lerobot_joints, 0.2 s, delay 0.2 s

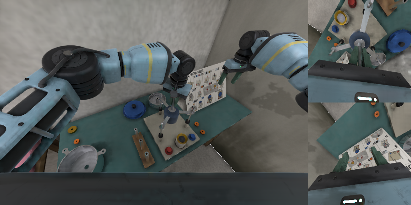R joints 109 38 -84 49 86 -96 3, 623 -410 285, 0 0 -100, -12 99 0, 68. L joints 116 -8 -103 64 105 -81 37, 494 -98 250, 0 0 -100, 53 85 0, 12. Torso joints 474. Base. Camera 147 0 634, 67 0 -74, 0 -100 0
{"right_j1.pos": 108.7, "right_j2.pos": 38.4, "right_j3.pos": -84.0, "right_j4.pos": 48.8, "right_j5.pos": 86.3, "right_j6.pos": -95.8, "right_j7.pos": 3.3, "right_grip.pos": 62, "left_j1.pos": 116.3, "left_j2.pos": -7.8, "left_j3.pos": -103.3, "left_j4.pos": 64.0, "left_j5.pos": 104.7, "left_j6.pos": -81.1, "left_j7.pos": 37.5, "left_grip.pos": 11, "t1.pos": 474.4, "forward.pos": 0.0, "left.pos": 0.0, "turn_left.pos": 0.0}

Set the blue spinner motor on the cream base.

{"right_j1.pos": 108.7, "right_j2.pos": 38.6, "right_j3.pos": -84.0, "right_j4.pos": 49.3, "right_j5.pos": 86.4, "right_j6.pos": -95.9, "right_j7.pos": 3.5, "right_grip.pos": 62, "left_j1.pos": 111.5, "left_j2.pos": -8.3, "left_j3.pos": -106.4, "left_j4.pos": 63.7, "left_j5.pos": 101.5, "left_j6.pos": -76.8, "left_j7.pos": 37.9, "left_grip.pos": 0, "t1.pos": 474.6, "forward.pos": 0.1, "left.pos": -0.2, "turn_left.pos": 0.0}
